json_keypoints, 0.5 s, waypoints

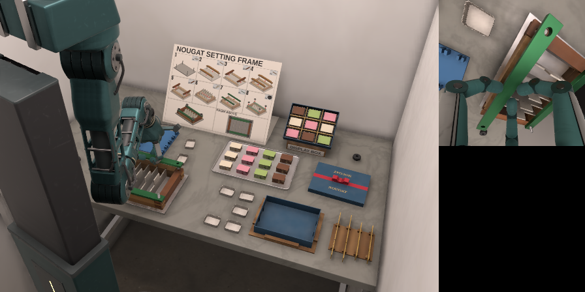R 315 122 66, -11 0 -99, -96 -25 11, 25, tips 0 -25 137, 16 9 135, -16 9 135. Base. Camera -445 -698 1012, 63 45 -63, 57 -82 0
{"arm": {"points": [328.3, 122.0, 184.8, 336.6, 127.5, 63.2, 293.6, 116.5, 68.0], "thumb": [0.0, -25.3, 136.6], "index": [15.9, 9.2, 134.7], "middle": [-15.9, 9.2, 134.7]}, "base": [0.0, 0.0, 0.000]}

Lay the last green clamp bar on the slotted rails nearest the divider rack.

{"arm": {"points": [328.3, 122.0, 178.5, 329.5, 125.8, 57.6, 300.5, 118.4, 60.8], "thumb": [0.0, -18.0, 133.0], "index": [11.5, 6.5, 131.8], "middle": [-11.4, 6.5, 131.7]}, "base": [-0.2, 0.0, 0.000]}
